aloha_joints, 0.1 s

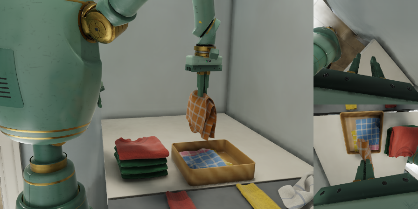R joints 30 126 -54 130 121 -61 -24, 231 -486 1039, -1 1 -100, -78 63 1, 3. L joints 11 3 -34 121 49 -140 -21, 374 88 887, 30 0 -95, 91 -30 29, 30. Torso joints 380. Base. Camera -654 -786 1222, 86 46 -24, 47 -88 1
[0.184, 0.051, -0.598, 2.107, 0.855, -2.444, -0.364, 0.27, 0.519, 2.204, -0.940, 2.275, 2.115, -1.072, -0.410, 0.03, 0.380, 0.000, 0.000, 0.000]

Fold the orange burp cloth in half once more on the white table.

[0.184, 0.054, -0.599, 2.104, 0.854, -2.437, -0.366, 0.27, 0.514, 2.165, -0.900, 2.287, 2.076, -1.107, -0.454, 0.04, 0.381, 0.000, 0.000, 0.000]
